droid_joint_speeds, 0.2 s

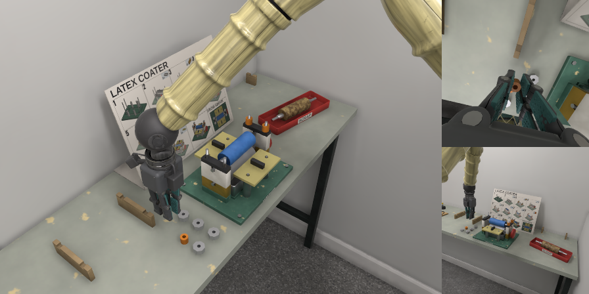R joints 132 10 19 97 -32 -43 47, 784 -141 93, 0 0 -100, -27 -96 0, 15. Torso joints 605. Base. Camera 432 397 792, 29 -72 -63, -93 -37 0

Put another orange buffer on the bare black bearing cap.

[0.29, 0.09, 0.04, 0.01, 0.09, -0.30, -0.10, 1.00, 0.000, 0.000, 0.000, 0.00]
